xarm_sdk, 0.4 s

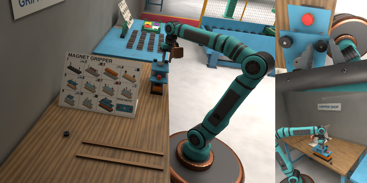R 312 -306 168, 1 0 -100, -98 -21 -1, 36. Base. Camera 623 1075 745, -9 -85 -52, -99 4 11
arm.set_servo_cartesian([312.4, -305.9, 168.3, -179.6, -0.3, -78.2])
arm.set_gripper_position(280)
base.move(0.0, 0.0, 0.0)

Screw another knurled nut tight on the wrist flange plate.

arm.set_servo_cartesian([312.4, -306.0, 168.3, -179.8, -0.2, -94.6])
arm.set_gripper_position(2)
base.move(0.0, 0.2, 0.0)
